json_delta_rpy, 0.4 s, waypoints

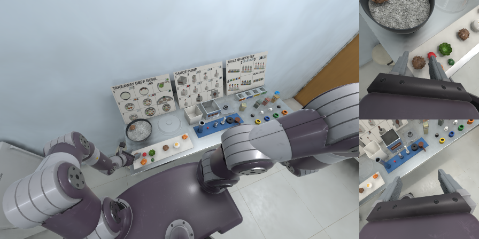R 102 -491 301, 58 -32 -75, -48 -88 1, 94. L 393 123 60, 44 -47 -77, -73 -69 0, 53. Base. Camera 6 -28 884, 52 -22 -83, -38 -92 0

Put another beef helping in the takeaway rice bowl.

{"right": {"position": {"x": 0.2, "y": 0.0, "z": 0.0}}, "left": {"position": {"x": -0.9, "y": -1.0, "z": -11.4}, "rotation": {"roll": -0.1, "pitch": 0.0, "yaw": 0.0}}}
